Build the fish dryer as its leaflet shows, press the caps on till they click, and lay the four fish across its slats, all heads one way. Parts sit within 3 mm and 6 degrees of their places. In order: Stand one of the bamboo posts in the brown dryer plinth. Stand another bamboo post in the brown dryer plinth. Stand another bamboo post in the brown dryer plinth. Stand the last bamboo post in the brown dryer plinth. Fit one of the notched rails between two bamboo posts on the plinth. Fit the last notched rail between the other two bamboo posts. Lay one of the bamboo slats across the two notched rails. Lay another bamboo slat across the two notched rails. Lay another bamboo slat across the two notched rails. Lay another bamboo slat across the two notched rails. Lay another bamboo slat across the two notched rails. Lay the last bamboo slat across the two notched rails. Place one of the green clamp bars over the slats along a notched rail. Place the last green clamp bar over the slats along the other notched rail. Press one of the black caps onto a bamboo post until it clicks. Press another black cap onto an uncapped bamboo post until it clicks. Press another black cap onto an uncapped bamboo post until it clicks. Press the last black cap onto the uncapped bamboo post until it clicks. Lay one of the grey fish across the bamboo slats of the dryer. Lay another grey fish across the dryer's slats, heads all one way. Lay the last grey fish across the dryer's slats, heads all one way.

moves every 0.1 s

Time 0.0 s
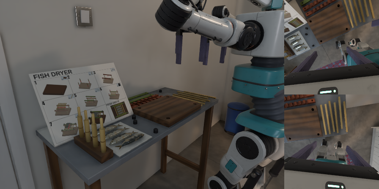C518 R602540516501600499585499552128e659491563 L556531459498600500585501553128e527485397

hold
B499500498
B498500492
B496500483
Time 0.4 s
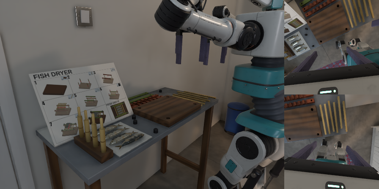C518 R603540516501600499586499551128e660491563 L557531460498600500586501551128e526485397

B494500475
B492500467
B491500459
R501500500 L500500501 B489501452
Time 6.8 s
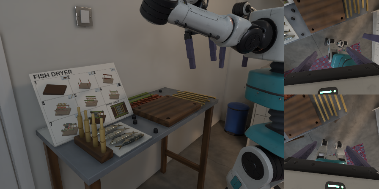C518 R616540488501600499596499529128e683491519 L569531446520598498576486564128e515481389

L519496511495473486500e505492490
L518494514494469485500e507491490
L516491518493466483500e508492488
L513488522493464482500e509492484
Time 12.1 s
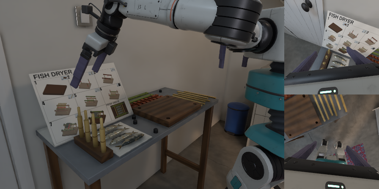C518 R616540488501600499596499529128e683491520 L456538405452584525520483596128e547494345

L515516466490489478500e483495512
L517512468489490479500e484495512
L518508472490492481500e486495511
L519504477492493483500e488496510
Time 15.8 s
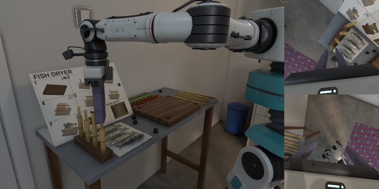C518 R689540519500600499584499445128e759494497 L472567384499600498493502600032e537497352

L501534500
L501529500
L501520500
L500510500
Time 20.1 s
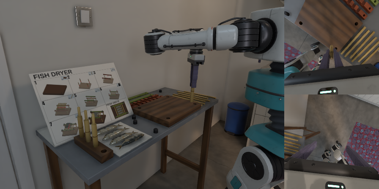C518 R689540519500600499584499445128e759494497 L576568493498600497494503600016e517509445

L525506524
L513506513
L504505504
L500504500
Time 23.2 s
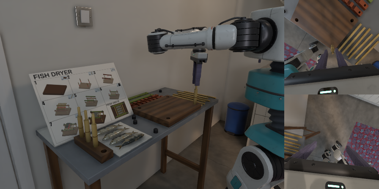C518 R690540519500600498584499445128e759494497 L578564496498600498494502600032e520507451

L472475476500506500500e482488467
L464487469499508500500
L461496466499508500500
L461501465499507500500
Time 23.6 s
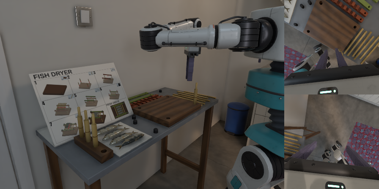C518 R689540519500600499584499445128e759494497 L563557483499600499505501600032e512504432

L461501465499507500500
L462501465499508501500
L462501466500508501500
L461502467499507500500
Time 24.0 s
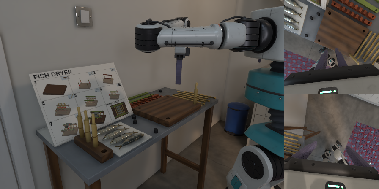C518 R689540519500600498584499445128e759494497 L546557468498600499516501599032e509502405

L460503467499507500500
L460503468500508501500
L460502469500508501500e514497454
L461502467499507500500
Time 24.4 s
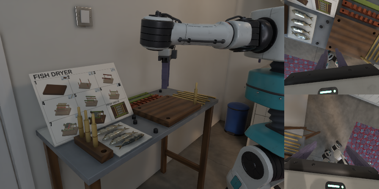C518 R690540519500600499584499445128e759494497 L529558453498600499528501596032e515500382

L462503465499507500500
L460502464500508501500
L459499464500508501500
L460499465499508501500e517500475
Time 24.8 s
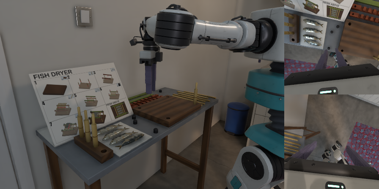C518 R689540519500600499584499445128e759494497 L511559437498600500538501592032e524497366

L461501465499508501500
L461502466500508500500
L461502467500508500500
L461501466499507501500
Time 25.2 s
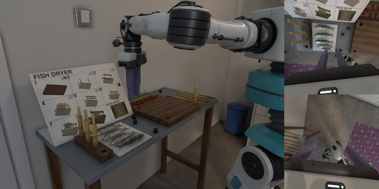C518 R689540519500600499584499445128e759494497 L494560421499600500549500587032e530497359

L460501464499507501500e506502493
L460501464500508501500e503502497
L460501465500508501500e500501500
L460500465499508501500e496501504
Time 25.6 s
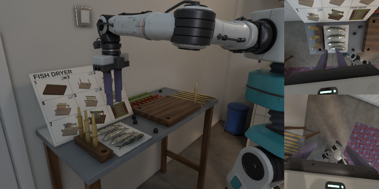C518 R689540519500600499584499445128e759494497 L476560405499600500559500581032e531498357

L461500467499508501500e492500508
L468503474499506501500
L476504482500504501500
L487502491
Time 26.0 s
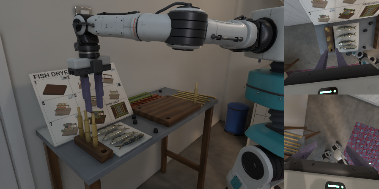C518 R689540519500600499584499445128e759494497 L462561393499600500566500575032e528498361

L496501497
hold
L500500500499500501500
hold
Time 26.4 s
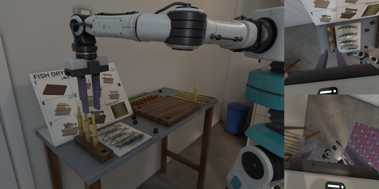C518 R689540519500600499584499445128e759494497 L461561392498600500566502575032e528498361

hold
L500512502
L501525503
L500533502
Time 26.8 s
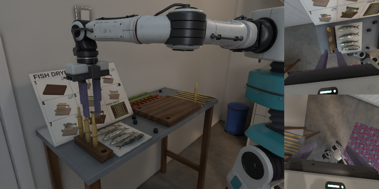C518 R689540519500600499584499445128e759494497 L461567393498600499566502575032e528498361

L499536500
L499530500
L499521500
L500510500
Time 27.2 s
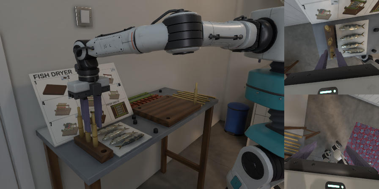C518 R689540519500600499584499445128e759494497 L461580393498600499566502575032e527500362

hold
L500500500
L500500500500500500468
hold
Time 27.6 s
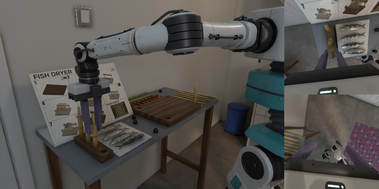C518 R689540519500600499584499445128e759494497 L461580393498600500566502575031e527500362

hold
hold
hold
hold
L500486499
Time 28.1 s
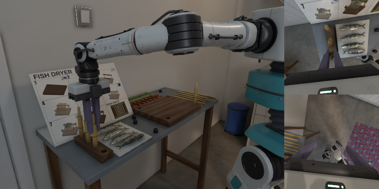C518 R689540519500600499584499445128e759494497 L461580393498600500566502575016e527500362

L501471500
L507460503e504496495
L515458509
L528471519
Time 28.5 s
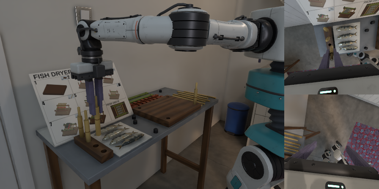C518 R689540519500600499584499445128e759494497 L465563396497600500566502575016e530498359

L540488528
L545499534
L546503535e504502496
L545504534e501503499
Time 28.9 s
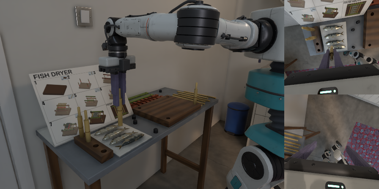C518 R689540519500600499584499445128e759494497 L484562410497600499566503575016e533497356

L543505533e498502502
L542506533e495501505
L542508532e493501507
L543507532e491500509
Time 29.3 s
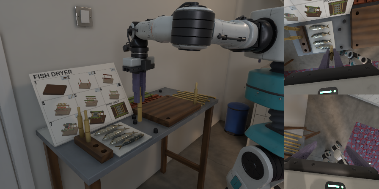C518 R689540519500600499584499445128e759494497 L502565424497600499566503575016e531498357

L544506533e487501514
L542505532e484504518
L540505531
L541506532
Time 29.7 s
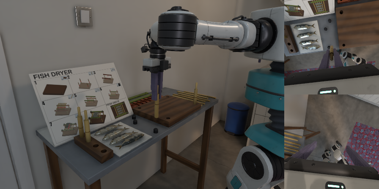C518 R689540519500600499584499445128e759494497 L521567439497600499566503575016e524499365

L541507532
L535509527
L526509519
L515507510
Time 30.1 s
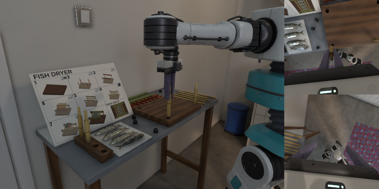C518 R689540519500600499584499445128e759494497 L534571449497600499566502575016e516500379

L505505503
L499503501
L498502501
hold
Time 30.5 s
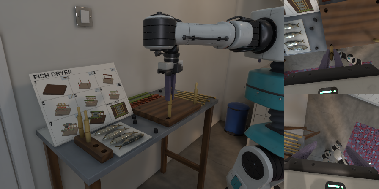C518 R689540519500600499584499445128e759494497 L534572450498600500566502575016e516500380

L500501500
hold
hold
L499503500
L498507500
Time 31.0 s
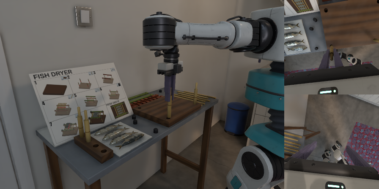C518 R689540519500600499584499445128e759494497 L534573450498600500566502575016e516500381

L498509500
L499508500
L500507500
hold
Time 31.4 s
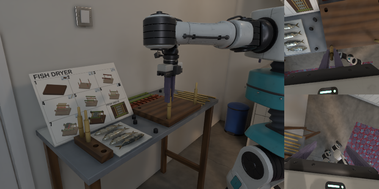C518 R690540519500600499584500445128e759494497 L534574450498600499566502575016e515500381

hold
L500500501
L500494501
L500493501
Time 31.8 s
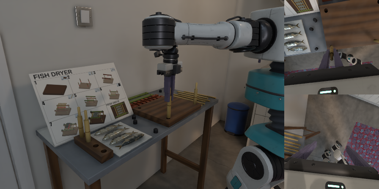C518 R689540519500600499584499445128e759494497 L534573450498600500566502575016e515500381

hold
hold
hold
L499503500
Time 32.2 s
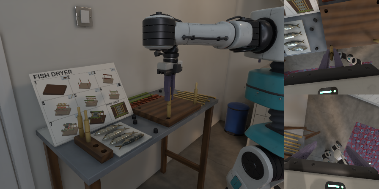C518 R689540519500600499584499445128e759494497 L534572450498600500566502575016e515500381

L499507499
L499508500
L499507500
L500505500
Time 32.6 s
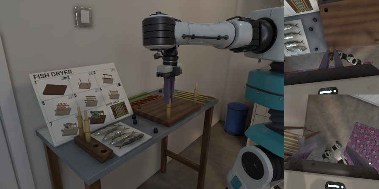C518 R689540519500600499584499445128e759494497 L533576450498600500566502575016e515500381

hold
hold
hold
L500507500
L500514500501500500516
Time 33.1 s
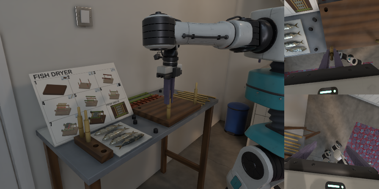C518 R689540519500600499584499445128e759494497 L533577450498600500566502575016e515500381

L500510500
L501503500500500500500
hold
hold
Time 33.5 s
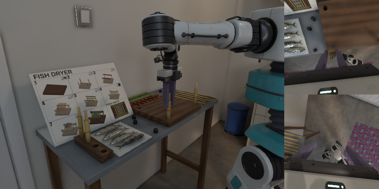C518 R689540519500600499584499445128e759494497 L534580450498600500566501575032e515500382

hold
L499485500
L499469500e502502495
L497458498e503503493
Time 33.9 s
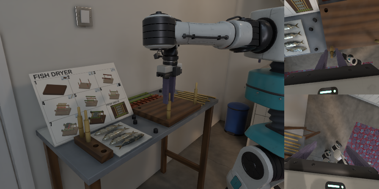C518 R689540519500600499584499445128e759494497 L533573450498600500566501575032e516500380

L491454493e504504490
L476464484e510501479
R500500500 L462479477
L454492473
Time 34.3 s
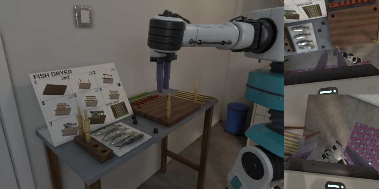C518 R689540519500600499584499445128e759494497 L524558444498600501566501575032e520500372

L450499473
L449502471e513501481
L449503470e511502485
L450503470e508500490
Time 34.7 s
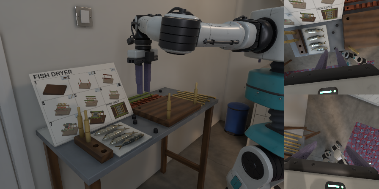C518 R689540519500600499584499445128e759494497 L502558431499600500566500575032e526500363

L450503471e504500495
L449503472
L448503472
L450502472
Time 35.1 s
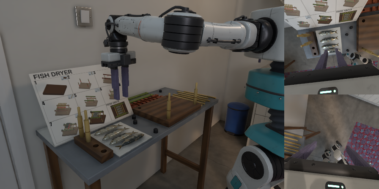C518 R689540519500600499584500445128e759494497 L480559418499600500566500575032e527499362

L453500473
L453500473
L454502473e488504516
L462504477499500501500
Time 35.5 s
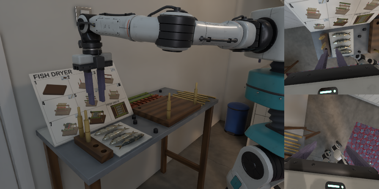C518 R690540519500600499584500445128e759494497 L460560405499600501566500575032e523500368

L473506484
L485504492
hold
hold
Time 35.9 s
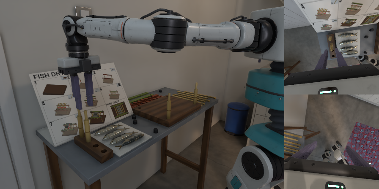C518 R689540519500600499584499445128e759494497 L453561401499600500566501575032e520500371

hold
L500512500
L500525500
L500533500
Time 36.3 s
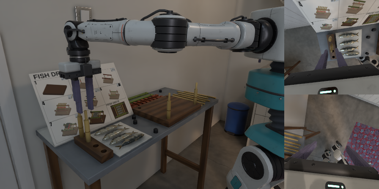C518 R690540519500600499584499445128e759494497 L453567401498600500566502575032e521500371

L501536500
L500531500
L499521500
L499510499
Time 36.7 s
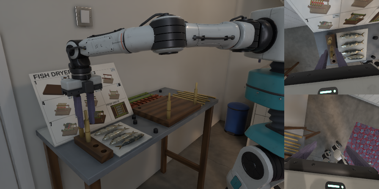C518 R689540519500600499584499445128e759494497 L453580400498600499566502575032e520501372

hold
L500500500
L500500500500500500468
L500500500
hold
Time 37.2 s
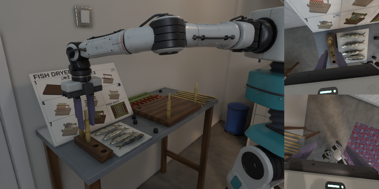C518 R689540519500600499584499445128e759494497 L452581400498600500566501575032e520501372

hold
hold
hold
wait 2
L499485500
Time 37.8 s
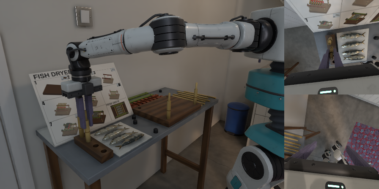C518 R689540519500600499584499445128e759494497 L452580400498600500566501575016e520501372

L500470502
L506460509
L513460519
L522474530
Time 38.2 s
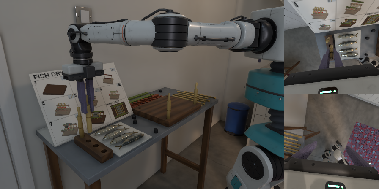C518 R689540519500600499584499445128e759494497 L455565404498600500566502575016e521499370

L529492539500500500500e500504499
L534501543e499505501
L536503544
L536503543
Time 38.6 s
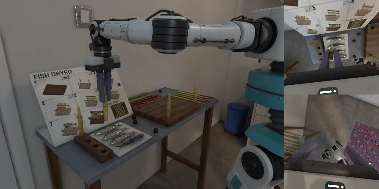C518 R689539519500600499584499445128e759494497 L469563423497600499566503575016e521500371

L535503544
L533502544
L532503545
L532503544
